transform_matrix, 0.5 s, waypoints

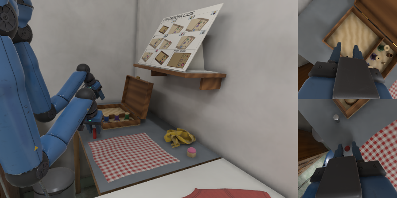R 365 154 44, 25 43 -87, 87 -50 0, 30. L 472 495 123, 50 28 -82, 50 -86 0, 39. Base. Camera 185 -682 420, 47 85 -24, 88 -47 6
right matrix: 0.431 0.867 0.249 0.365 0.752 -0.498 0.431 0.154 0.498 0.001 -0.867 0.044; gripper: 0.030
left matrix: 0.708 0.502 0.496 0.472 0.414 -0.865 0.284 0.495 0.572 0.005 -0.820 0.123; gripper: 0.039
base: 0.000 0.000 0.000

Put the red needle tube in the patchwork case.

right matrix: 0.431 0.868 0.249 0.365 0.753 -0.497 0.432 0.154 0.498 0.001 -0.867 0.043; gripper: 0.000
left matrix: 0.704 0.509 0.495 0.472 0.417 -0.861 0.291 0.494 0.574 0.001 -0.819 0.123
